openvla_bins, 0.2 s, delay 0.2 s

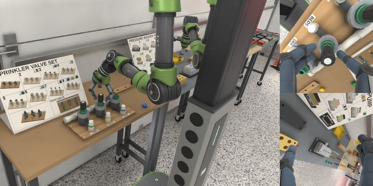R 275 -310 1639, -15 25 96, 0 -97 25, 126, tips 0 -75 146, 12 74 147, -12 74 147. L -202 24 1232, -9 86 51, -99 -10 0, 43, tips 0 31 145, 12 -30 146, -12 -29 146. Camera 792, 11 -86 -50

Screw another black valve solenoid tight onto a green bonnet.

128 128 128 128 128 128 255 128 128 128 128 128 128 128 128 128 128 128 128 134 74 97 87 128 128 128 128 128 128 128 128 128
